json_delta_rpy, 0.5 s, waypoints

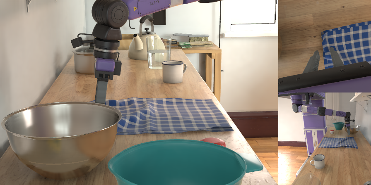R 268 693 74, 0 15 -99, 100 9 1, 34. Camera -946 603 424, 97 -2 -25, -2 -100 -2

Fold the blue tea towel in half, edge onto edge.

{"arm": {"position": {"x": 10.4, "y": -28.6, "z": -8.3}, "rotation": {"roll": -4.4, "pitch": -2.8, "yaw": 36.2}, "grip": 0.00}}
